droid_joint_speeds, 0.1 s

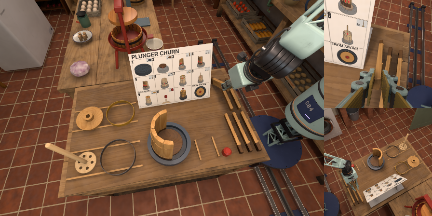R joints -1 33 125 -46 36 -53, 620 -135 980, -6 -43 -90, -99 -6 10, 15. Torso joints 155. Camera 1009 291 1593, -6 -50 -86, -99 16 -2

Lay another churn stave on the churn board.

[0.12, 0.26, -0.32, 1.14, 0.14, -1.08, 1.00, 0.000]
